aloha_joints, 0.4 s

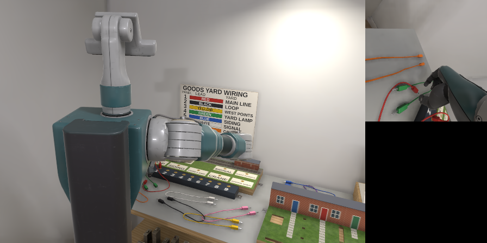R joints 66 37 -92 106 41 -41 -3, 536 21 47, 45 -9 -89, 20 98 0, 13, tips 15 27 125, 15 67 125, 6 43 74, -10 40 66, -21 39 60. Torso joints 728. Camera -616 -199 675, 95 4 -30, 5 -100 2
[1.158, 0.649, -1.607, 1.844, 0.723, -0.707, -0.057, 0.14, 0.015, 0.027, 0.125, 0.015, 0.067, 0.125, 0.006, 0.043, 0.074, -0.010, 0.040, 0.066, -0.021, 0.039, 0.060, 0.728]

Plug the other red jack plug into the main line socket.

[0.919, 0.645, -1.548, 1.896, 0.110, -0.749, 0.084, 0.13, 0.015, 0.027, 0.125, 0.015, 0.067, 0.125, 0.006, 0.044, 0.073, -0.010, 0.040, 0.065, -0.021, 0.040, 0.059, 0.728]
